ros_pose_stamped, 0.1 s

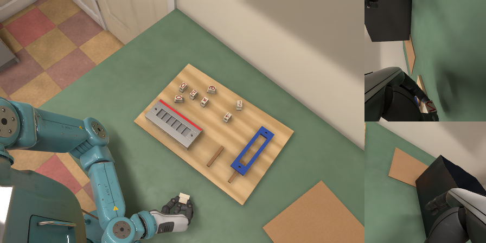R 465 -82 917, 0 0 -100, 100 0 0, 96, tips 15 -12 123, 21 106 124, 4 106 125. L 394 153 836, 27 70 -66, -93 36 0, 7, tips 15 -32 124, 15 -64 125, 7 -44 66. Base. Camera 413 34 1655, -1 41 -91, 100 -4 -3
right_pose: {position: {x: 0.4654, y: -0.0815, z: 0.9173}, orientation: {x: -0.707, y: -0.707, z: 0.000, w: 0.000}}
right_gripper: {position: 0.0960}
right_thumb: {thumb_x: 0.0150, thumb_y: -0.0119, thumb_z: 0.1231}
right_index: {index_x: 0.0212, index_y: 0.1056, index_z: 0.1243}
right_middle: {middle_x: 0.0040, middle_y: 0.1062, middle_z: 0.1253}
left_pose: {position: {x: 0.3935, y: 0.1528, z: 0.8363}, orientation: {x: -0.516, y: 0.752, z: 0.231, w: 0.338}}
left_gripper: {position: 0.0072}
left_thumb: {thumb_x: 0.0153, thumb_y: -0.0316, thumb_z: 0.1242}
left_index: {index_x: 0.0152, index_y: -0.0639, index_z: 0.1253}
left_middle: {middle_x: 0.0067, middle_y: -0.0437, middle_z: 0.0655}
base: {forward: 0.0000, left: 0.0000, turn_left: 0.000}

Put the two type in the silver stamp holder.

left_pose: {position: {x: 0.3936, y: 0.1530, z: 0.8661}, orientation: {x: -0.516, y: 0.751, z: 0.233, w: 0.339}}
left_gripper: {position: 0.0000}
left_thumb: {thumb_x: 0.0169, thumb_y: -0.0471, thumb_z: 0.1191}
left_index: {index_x: 0.0177, index_y: -0.0476, index_z: 0.1203}
left_middle: {middle_x: 0.0067, middle_y: -0.0437, middle_z: 0.0639}
